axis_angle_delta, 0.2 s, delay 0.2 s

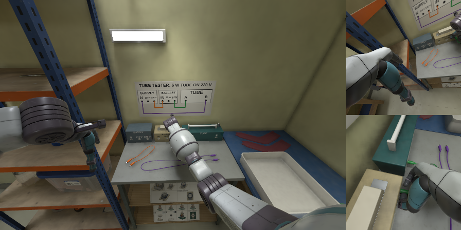R 858 -383 34, 51 16 -84, -42 -81 -41, 13, tips 24 35 133, 26 81 135, 8 55 91. L 594 93 362, 0 0 -100, -100 0 0, 119, tips 21 14 152, 30 -130 154, 6 -130 154. Base. Head -25 31. Camera 146 -37 743, 78 -36 -51, -42 -91 0

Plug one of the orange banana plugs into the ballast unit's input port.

right position: -1.8 0.1 2.4; gripper: 1.2; thumb: 0.0 0.1 0.0; index: 0.0 0.0 0.0; middle: 0.0 0.0 0.1
left position: 0.0 0.0 0.0
base: 0.0 0.0 0.0
